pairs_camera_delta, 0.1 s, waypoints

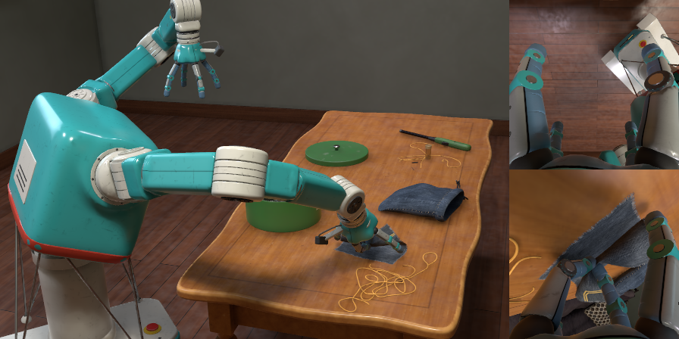R 259 168 1582, 37 53 77, 37 -84 40, 0, tips 0 -6 124, 76 0 122, 0 5 124, -76 0 122. L -169 -220 1881, 5 93 36, 42 31 -85, 126, tips 0 73 123, 73 0 123, 0 -73 123, -73 0 123. Camera 776, -5 -93 -37

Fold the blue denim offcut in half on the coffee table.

R: position x=+0 y=+0 z=+0 rotation rx=-0.2 ry=-0.2 rz=+0.3 thumb thumb_x=+0 thumb_y=-1 thumb_z=-4 index index_x=+15 index_y=+0 index_z=-8 middle middle_x=+0 middle_y=-2 middle_z=-6 ring ring_x=-15 ring_y=+0 ring_z=-8 | L: position x=+0 y=+0 z=+1 rotation rx=+0.2 ry=+0.0 rz=+0.0
